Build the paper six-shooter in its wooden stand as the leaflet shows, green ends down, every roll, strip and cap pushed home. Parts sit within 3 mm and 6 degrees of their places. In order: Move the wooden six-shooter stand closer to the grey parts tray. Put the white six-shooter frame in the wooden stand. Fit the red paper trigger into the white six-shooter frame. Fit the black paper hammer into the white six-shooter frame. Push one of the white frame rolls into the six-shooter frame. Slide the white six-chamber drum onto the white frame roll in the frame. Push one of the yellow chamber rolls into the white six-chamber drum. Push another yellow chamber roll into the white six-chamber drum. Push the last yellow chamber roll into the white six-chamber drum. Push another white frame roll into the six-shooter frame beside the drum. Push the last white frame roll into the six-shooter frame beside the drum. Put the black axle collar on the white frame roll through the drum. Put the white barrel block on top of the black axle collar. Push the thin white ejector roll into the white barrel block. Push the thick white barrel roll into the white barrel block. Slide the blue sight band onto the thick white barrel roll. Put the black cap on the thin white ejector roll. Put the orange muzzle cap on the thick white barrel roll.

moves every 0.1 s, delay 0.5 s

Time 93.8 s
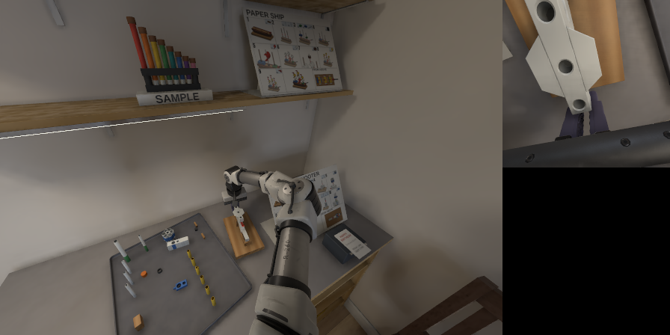C531 R476658406498600508406501466009e526571331 E500531

R501501497
hold
R500500501
hold
hold
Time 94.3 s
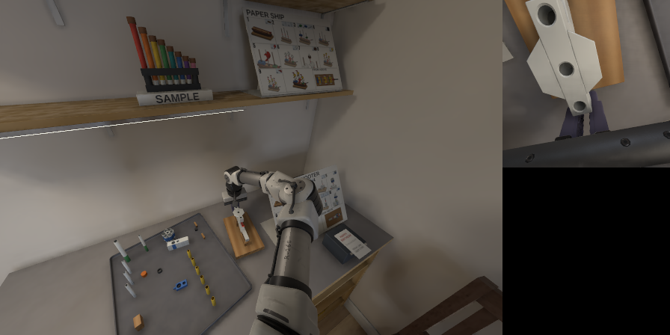C531 R476658406498600508406500466009e527571331 E500531

hold
hold
hold
R500501500500500500514
R500501500500500500506
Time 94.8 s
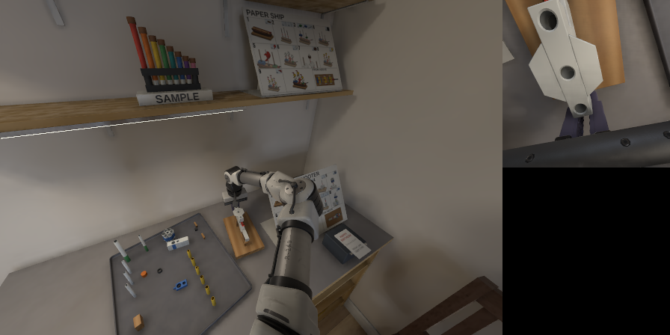C531 R476658406498600508406500466009e527571331 E500531

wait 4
R498499502
R495496507500499500500
R490494508500497500500
R484495496500495500500
R478496482500492500500
